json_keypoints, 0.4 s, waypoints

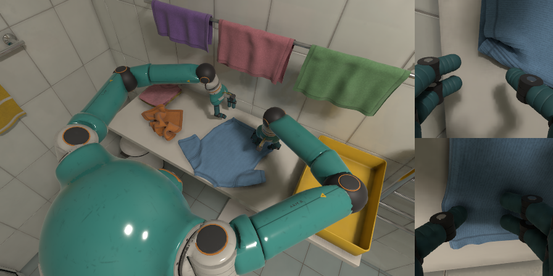R 565 -137 879, 25 10 -96, -8 99 8, 30, tips 0 -24 145, 12 23 147, -12 23 146. L 602 69 925, 30 -25 -92, -95 -1 -31, 42, tips 0 30 146, 12 -29 147, -12 -29 147. Base. Camera -22 -296 1667, 48 37 -79, 59 -81 -2
{"right": {"points": [535.7, -149.5, 994.8, 567.5, -162.2, 877.1, 563.4, -112.3, 881.3], "thumb": [0.0, -24.3, 145.1], "index": [11.5, 22.9, 146.6], "middle": [-11.5, 23.1, 146.3]}, "left": {"points": [565.8, 98.8, 1035.8, 573.0, 68.7, 915.8, 631.6, 69.5, 935.0], "thumb": [0.0, 29.7, 145.6], "index": [11.5, -29.2, 146.7], "middle": [-11.5, -28.8, 146.7]}, "base": [0.0, 0.0, 0.000]}

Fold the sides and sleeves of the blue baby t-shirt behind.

{"right": {"points": [536.6, -150.0, 990.3, 567.6, -164.1, 872.2, 563.2, -111.4, 876.7], "thumb": [0.0, -26.7, 145.9], "index": [11.5, 23.6, 146.8], "middle": [-11.5, 23.7, 146.4]}, "left": {"points": [566.3, 63.7, 1017.6, 598.0, 41.6, 901.6, 639.6, 48.5, 921.0], "thumb": [0.0, 21.7, 145.6], "index": [11.5, -20.7, 146.6], "middle": [-11.5, -20.8, 146.7]}}
